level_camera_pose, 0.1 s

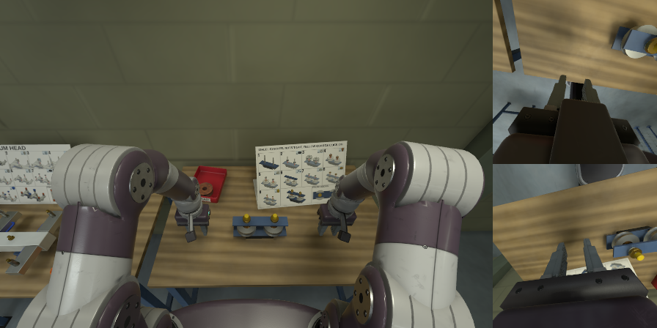R 272 639 339, 0 100 1, -100 0 0, 34. L -161 641 340, 0 100 1, 100 0 0, 34. Base. Camera 835, 0 70 72, 100 0 0
R568660335500600501400500500034 L460660335500600501600500500034 B500500500

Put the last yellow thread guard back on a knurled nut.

done
